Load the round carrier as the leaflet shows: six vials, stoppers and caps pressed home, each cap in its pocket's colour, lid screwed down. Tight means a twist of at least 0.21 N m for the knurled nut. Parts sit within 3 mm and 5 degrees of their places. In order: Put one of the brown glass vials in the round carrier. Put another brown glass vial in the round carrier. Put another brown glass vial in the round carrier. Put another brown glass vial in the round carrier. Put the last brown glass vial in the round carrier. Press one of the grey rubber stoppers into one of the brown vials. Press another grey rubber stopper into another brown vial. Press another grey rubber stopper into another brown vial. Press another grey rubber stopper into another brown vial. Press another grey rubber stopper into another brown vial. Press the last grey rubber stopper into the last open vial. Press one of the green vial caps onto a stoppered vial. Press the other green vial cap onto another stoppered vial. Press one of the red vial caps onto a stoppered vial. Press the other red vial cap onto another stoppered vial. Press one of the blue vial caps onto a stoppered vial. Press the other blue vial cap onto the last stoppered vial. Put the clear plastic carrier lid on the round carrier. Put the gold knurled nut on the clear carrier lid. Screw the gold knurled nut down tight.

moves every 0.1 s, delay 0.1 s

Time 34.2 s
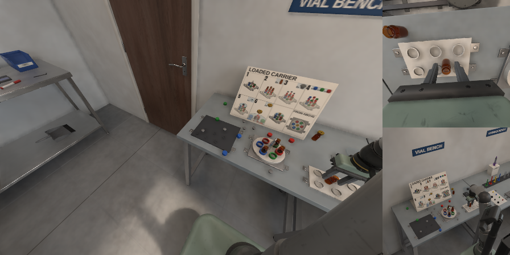C547 R645633299500600500414500551038e575530262

hold
hold
R500498500
R500489500
R499477500
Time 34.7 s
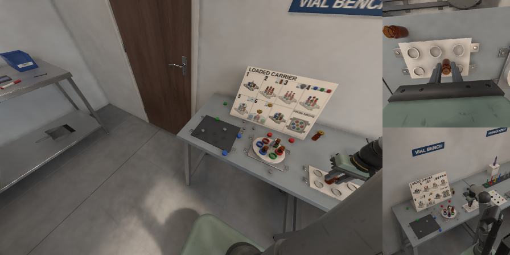C547 R645633299500600500414500551022e575530262

R497466502
R495458504
R490454508
R483454513
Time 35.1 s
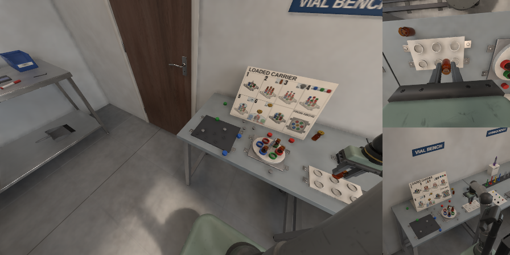C547 R644619300500600500414500551022e571527258

R476457519
R472461522
R468468526
R464474528
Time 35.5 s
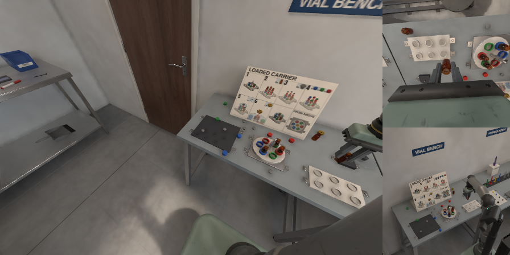C547 R634599307500600500414501551022e564524253

R461481531
R459488532
R458495533
R458502533
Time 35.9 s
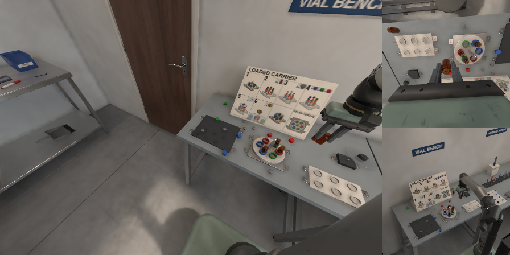C547 R617590321500600499414501551022e559523252

R460511532
R462520530
R466530527
R471537523
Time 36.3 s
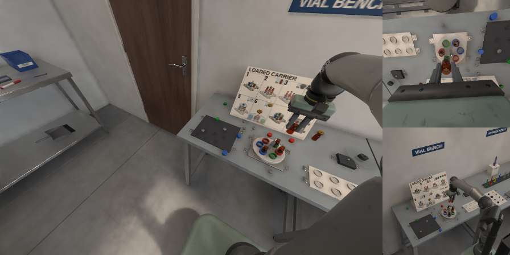C547 R599595335500600499414501551022e556524257

R479542517
R486543511
R492538506501500500500
R497529503
